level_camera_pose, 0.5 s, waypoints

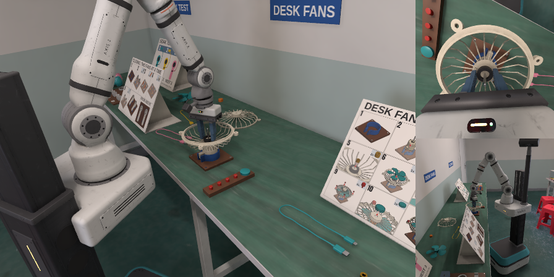R -54 505 983, 0 100 0, -85 0 52, 37. Base. Camera 603, -5 46 88, 99 11 0
R487626496500600500415500552037 B500500500

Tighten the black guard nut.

R486627497500600500505500600030 B501500500
